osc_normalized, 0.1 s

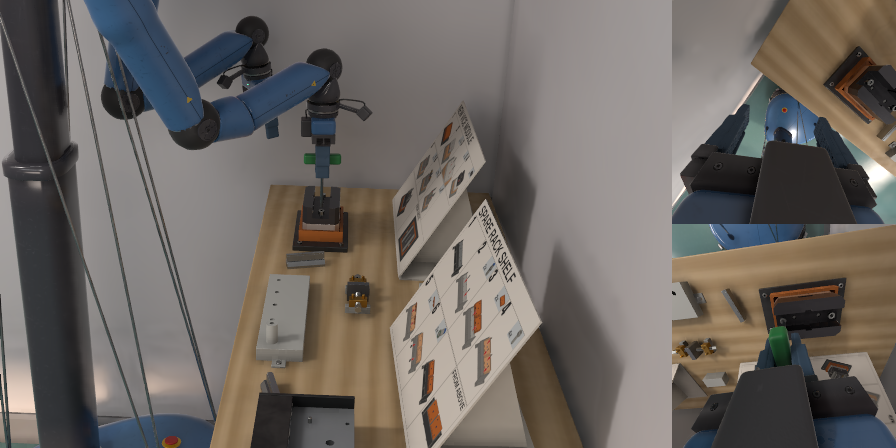R 442 113 1030, 1 0 -100, -8 100 0, 22. L 295 334 1051, 11 6 -99, 47 -88 0, 94. Base. Camera 499 -1695 1700, -1 92 -40, 100 3 4

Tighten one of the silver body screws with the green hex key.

[0.000, 0.000, 0.000, 0.000, 0.000, 0.000, 1.00, 0.000, 0.000, 0.000, 0.000, 0.000, 0.000, -1.00, 0.000, 0.000, 0.000]
